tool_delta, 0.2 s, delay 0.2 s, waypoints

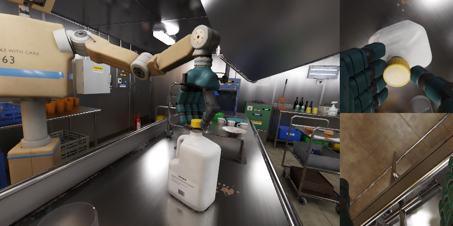R -654 149 124, 0 100 0, 92 0 39, 156, tips 0 -96 181, 43 93 184, 14 93 184, -14 93 184, -43 93 184. L 107 120 562, 0 100 0, 46 0 -89, 36, tips 0 35 179, 43 -27 183, 14 -27 183, -14 -27 183, -43 -27 183. Camera 419, 1 18 98, 100 -6 0

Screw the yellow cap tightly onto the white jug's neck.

R500501500500500500500 L498500500500500500485t500474491i500512497m500512496r500512496l500512497
